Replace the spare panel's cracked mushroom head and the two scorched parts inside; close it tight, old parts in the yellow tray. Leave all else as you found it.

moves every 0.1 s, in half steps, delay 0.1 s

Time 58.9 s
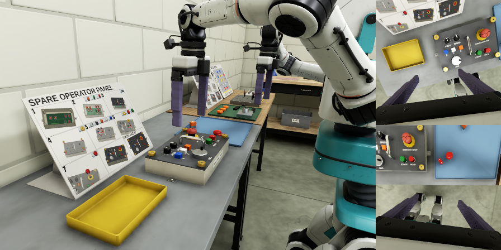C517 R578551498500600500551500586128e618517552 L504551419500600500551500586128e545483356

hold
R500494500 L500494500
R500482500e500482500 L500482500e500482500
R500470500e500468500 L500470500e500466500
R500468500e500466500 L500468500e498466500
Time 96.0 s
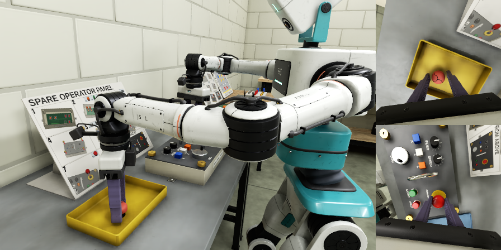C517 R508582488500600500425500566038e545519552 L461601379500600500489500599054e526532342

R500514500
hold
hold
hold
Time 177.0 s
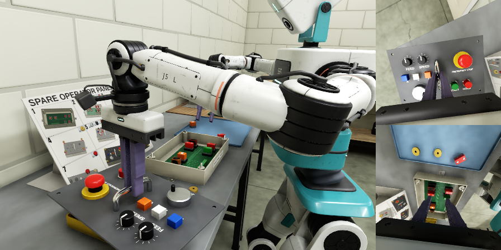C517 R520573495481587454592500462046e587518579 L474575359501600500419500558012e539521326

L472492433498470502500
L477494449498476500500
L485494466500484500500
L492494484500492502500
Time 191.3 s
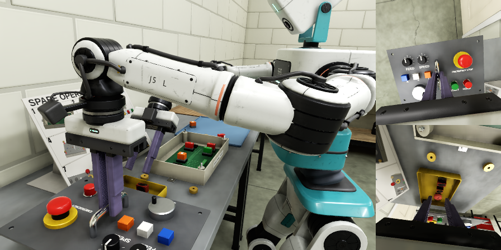C517 R470581400477578443593501463042e529526499 L468574345500600500408500538012e539521326

R531498611512484494500
R531502611512482494500
R531504609512482494500
R531506611514482496500
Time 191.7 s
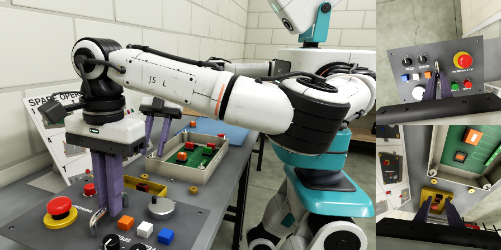C517 R476580424485584447597500474042e530523518 L468574345500600500408500538012e539521326

R531504611514482496500
R529504611514482496500e522486569
R529502611514484496500
R531502613514484496500
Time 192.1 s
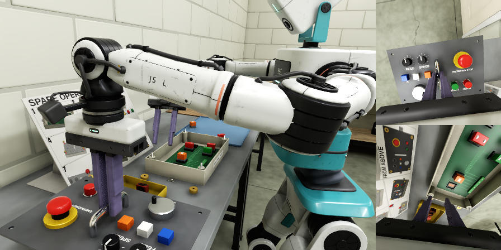C517 R483581447493589455599501486042e534521534 L468574345500600500408500538012e539521326

R531504613514482496500
R529504613514482498500
R529504611514484498500
R529502611514484498500
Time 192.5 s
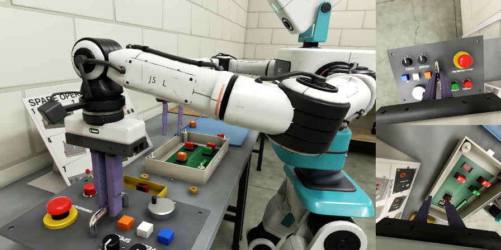C517 R489581471499593463600501498042e542520548 L468574345500600500408500538012e539521326

R529502613514482498500
R527502613514482500500
R527502613514484500500e547488545
R529502611514484500500
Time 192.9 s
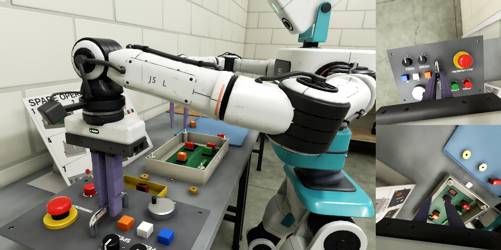C517 R495581496502596473599501511042e551519559 L468574345500600500408500538012e539521326

R527502611514484500500
R527502611514484502500
R527502611514484502500
R527500611514484502500
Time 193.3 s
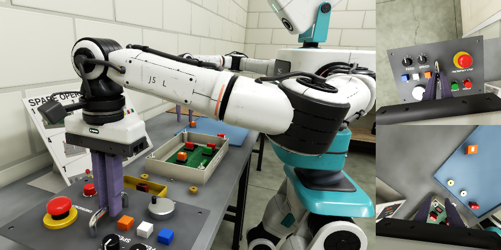C517 R501582520503598482597501523042e563517568 L468574345500600500408500538012e539521326

R525500611514484502500
R525500611514484504500e551492526
R525500611514484504500
R523504605512486504500
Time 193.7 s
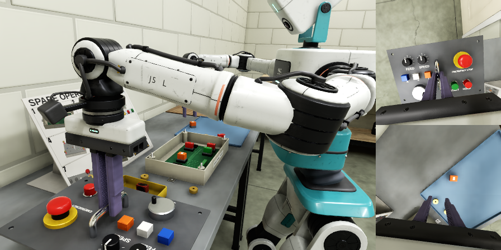C517 R507582544502600492594501535042e574517575 L468574345500600500408500538012e539521326

R521514593512488504500
R516524569510490502500
R507532534
R502528510
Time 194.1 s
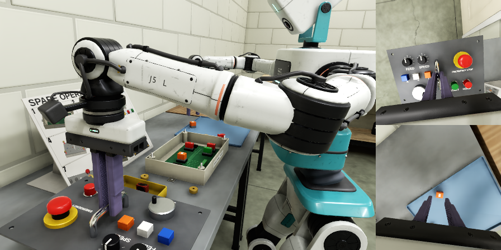C517 R511585561500600499590500543042e584518578 L468574345500600500408500538012e539521326

R502516502
hold
hold
hold
hold
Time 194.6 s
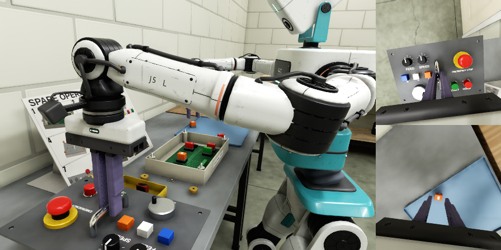C517 R511589562500600500590500543042e584519578 L468574345500600500408500538012e539521326

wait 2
R500514500
R500528500
R502534502
R502532502
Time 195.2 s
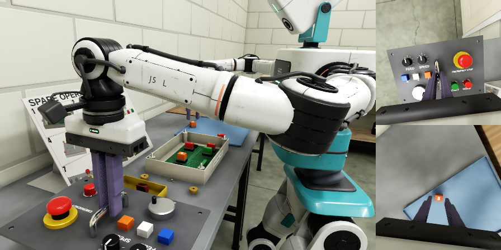C517 R511592562501600500590500543042e584520578 L468574345500600500408500538012e539521326

R502530502
R500522500500498502500
R502512500
hold
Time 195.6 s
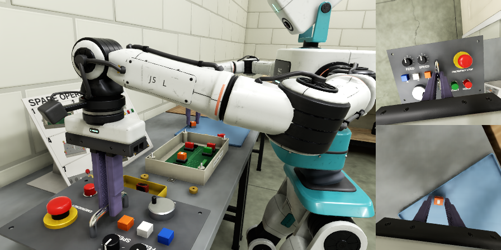C517 R511598562500600500590500544042e584522578 L468574345500600500408500538012e539521326

hold
R500500500500500500460
R500500500500500500460
R500500500500500500460
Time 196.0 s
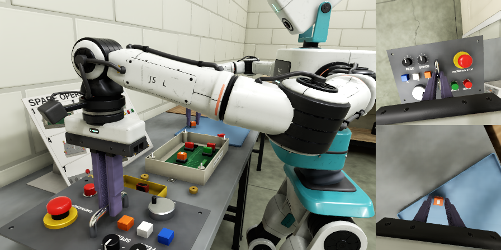C517 R511598562500600500590500544040e584522578 L468574345500600500408500538012e539521326

R500498502500500500471
hold
R500500500
hold
R502500500
